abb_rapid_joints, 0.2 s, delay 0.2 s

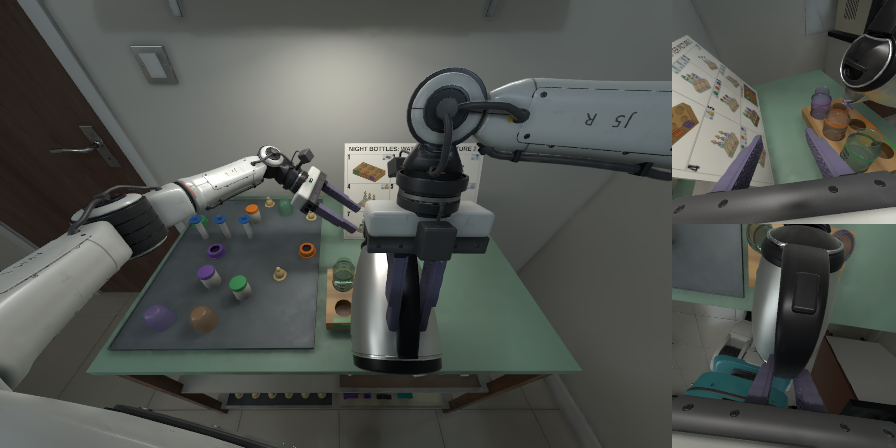R joints 107 20 -94 104 -55 94 72, 301 -52 244, -35 -7 -94, 20 -98 -1, 28. L joints 71 29 -75 53 -51 67 -81, 605 64 143, 2 -83 -56, -100 -2 0, 74. Torso joints 384. Base. Head 12 44. Camera 151 17 557, 70 15 -69, 21 -98 0
T_ROB_R: MoveAbsJ [106.8,20.2,-94.2,104.3,-54.7,94.2,71.6], vmax, fine, tool0;
T_ROB_R: g_MoveTo 28.3;
T_ROB_L: MoveAbsJ [71.1,28.9,-75.0,52.8,-51.0,67.3,-81.0], vmax, fine, tool0;
T_ROB_L: g_MoveTo 73.9;
Set_torso [383.7];
Set_base [0.0,0.0,0.0];
Set_head [11.9,44.0];

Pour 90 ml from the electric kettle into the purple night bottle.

T_ROB_R: MoveAbsJ [106.9,19.8,-93.9,102.8,-54.0,95.2,70.9], vmax, fine, tool0;
T_ROB_R: g_MoveTo 0.0;
T_ROB_L: MoveAbsJ [71.1,29.1,-75.0,53.0,-51.0,67.2,-81.0], vmax, fine, tool0;
Set_head [11.8,44.0];
